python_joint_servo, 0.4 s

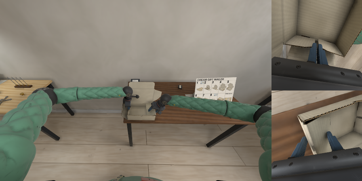R joints 61 53 -90 115 -114 54 65, 654 -159 64, 14 37 -92, 1 93 37, 58. L joints 70 35 -95 107 -111 79 -16, 680 65 81, 0 0 -100, -100 0 0, 4. Torso joints 810. Base. Head 0 41. Camera 147 -2 777, 75 0 -67, 0 -100 0
right.servo_j([1.066, 0.933, -1.565, 2.003, -1.981, 0.936, 1.138])
right.gripper.move(0.058)
left.servo_j([1.223, 0.619, -1.656, 1.864, -1.941, 1.383, -0.279])
left.gripper.move(0.004)
torso.move(0.810)
base.move(0.000, 0.000, 0.000)
head.move(0.000, 0.721)

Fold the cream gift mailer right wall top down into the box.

right.servo_j([1.104, 0.876, -1.608, 2.002, -2.086, 1.107, 1.227])
right.gripper.move(0.046)
left.servo_j([1.218, 0.617, -1.659, 1.860, -1.943, 1.379, -0.281])
left.gripper.move(0.008)
base.move(0.000, 0.000, 0.001)
